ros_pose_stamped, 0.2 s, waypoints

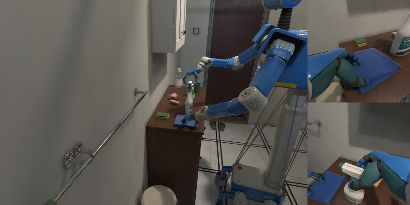R 585 -45 252, -7 57 -82, 99 12 0, 57, tips 15 11 125, 21 83 126, 4 82 125. L 518 185 33, 6 -57 -82, -99 -11 0, 59, tips 15 -12 125, 21 -84 126, 4 -86 125. Base. Camera 294 1406 715, 36 -85 -39, -92 -38 -2
right_pose: {position: {x: 0.5854, y: -0.0453, z: 0.2521}, orientation: {x: -0.633, y: -0.713, z: -0.201, w: 0.225}}
right_gripper: {position: 0.0571}
right_thumb: {thumb_x: 0.0153, thumb_y: 0.0107, thumb_z: 0.1248}
right_index: {index_x: 0.0210, index_y: 0.0832, index_z: 0.1257}
right_middle: {middle_x: 0.0042, middle_y: 0.0823, middle_z: 0.1254}
left_pose: {position: {x: 0.5180, y: 0.1851, z: 0.0333}, orientation: {x: 0.711, y: -0.635, z: 0.224, w: 0.201}}
left_gripper: {position: 0.0586}
left_thumb: {thumb_x: 0.0153, thumb_y: -0.0118, thumb_z: 0.1249}
left_index: {index_x: 0.0210, index_y: -0.0844, index_z: 0.1259}
left_middle: {middle_x: 0.0042, middle_y: -0.0863, middle_z: 0.1253}
base: {forward: 0.0000, left: 0.0000, turn_left: 0.000}

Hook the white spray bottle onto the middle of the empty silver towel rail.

right_pose: {position: {x: 0.5854, y: -0.0456, z: 0.2524}, orientation: {x: -0.633, y: -0.713, z: -0.201, w: 0.225}}
right_gripper: {position: 0.0444}
right_thumb: {thumb_x: 0.0153, thumb_y: 0.0175, thumb_z: 0.1242}
right_index: {index_x: 0.0210, index_y: 0.0776, index_z: 0.1252}
right_middle: {middle_x: 0.0042, middle_y: 0.0780, middle_z: 0.1249}
left_pose: {position: {x: 0.5177, y: 0.1847, z: 0.0339}, orientation: {x: 0.715, y: -0.631, z: 0.225, w: 0.199}}
left_gripper: {position: 0.0661}
left_thumb: {thumb_x: 0.0154, thumb_y: -0.0064, thumb_z: 0.1249}
left_index: {index_x: 0.0210, index_y: -0.0876, index_z: 0.1257}
left_middle: {middle_x: 0.0042, middle_y: -0.0879, middle_z: 0.1253}
